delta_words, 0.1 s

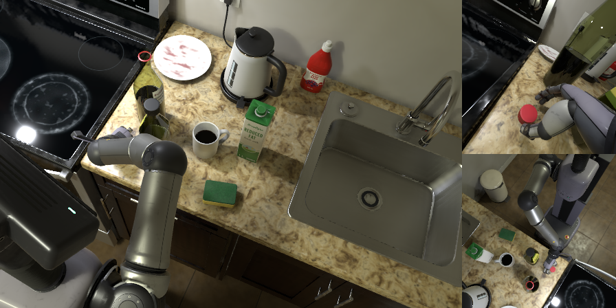R -241 1154 642, -29 94 21, 59 1 81, 51, tips 13 10 104, 20 72 105, 5 73 105, -8 34 55. Camera 2091, 8 88 47, 100 -9 0

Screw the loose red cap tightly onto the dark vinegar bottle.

R left 3 down 12 away 2 tipaway 0 close 4t500503500i500497500m500498500r500500501
